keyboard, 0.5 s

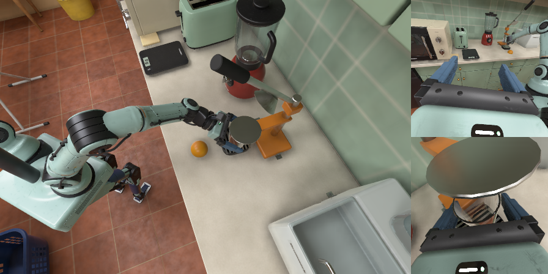R 116 676 307, 86 44 -26, -29 0 -96, 94. L -789 455 641, 99 14 9, 8 9 -99, 94. Camera 753, -2 91 42, 100 3 0

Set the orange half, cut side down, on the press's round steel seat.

R> a88 r7 w22 j1
